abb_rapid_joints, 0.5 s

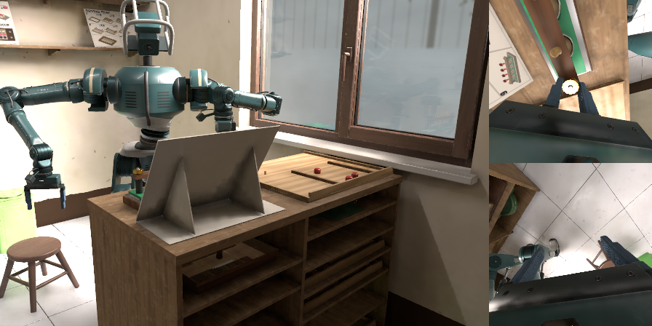R joints 51 83 -94 118 -118 56 -136, 281 -381 683, 0 0 -100, 0 -100 0, 110. L joints 69 65 -63 118 -94 101 -38, 395 285 908, 0 -1 -100, -100 -3 0, 29. Torso joints 330. Base. Camera 1866 144 1244, -96 14 -25, 15 99 2
T_ROB_R: MoveAbsJ [50.8,83.2,-93.8,117.8,-117.6,55.6,-136.5], vmax, fine, tool0;
T_ROB_R: g_MoveTo 110.0;
T_ROB_L: MoveAbsJ [69.2,64.6,-63.3,117.6,-94.0,100.6,-38.0], vmax, fine, tool0;
T_ROB_L: g_MoveTo 29.1;
Set_torso [330.3];
Set_base [0.0,0.0,0.0];

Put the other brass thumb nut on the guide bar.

T_ROB_R: MoveAbsJ [50.8,83.1,-93.8,117.8,-117.6,55.7,-136.4], vmax, fine, tool0;
T_ROB_L: MoveAbsJ [69.0,64.4,-63.5,117.4,-94.4,100.8,-91.4], vmax, fine, tool0;
T_ROB_L: g_MoveTo 23.4;
